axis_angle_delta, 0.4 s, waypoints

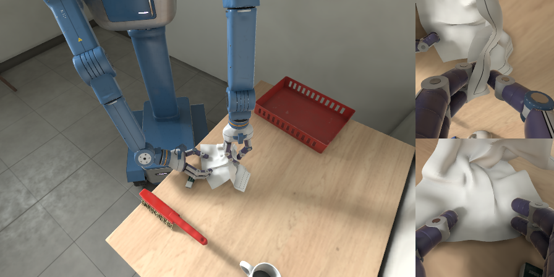R 527 194 17, 6 92 -40, 99 -2 12, 59, tips 0 -39 145, 12 37 147, -12 38 147. L 574 293 124, 14 0 -99, 0 100 0, 0, tips 0 9 147, 12 -5 148, -12 -6 148. Camera 997 153 799, -60 6 -80, 13 99 -2

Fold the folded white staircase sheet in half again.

right position: -0.1 0.1 -0.2; rotation: -0.35 0.94 0.02 0.9; gripper: 6.0; thumb: 0.0 0.0 0.0; index: 0.0 0.0 0.0; middle: 0.0 -0.2 0.0
left position: 0.1 0.0 -0.1; rotation: -0.88 0.05 0.47 0.5; thumb: 0.0 -1.5 -0.7; index: 0.0 1.2 -0.6; middle: 0.0 1.0 -0.5
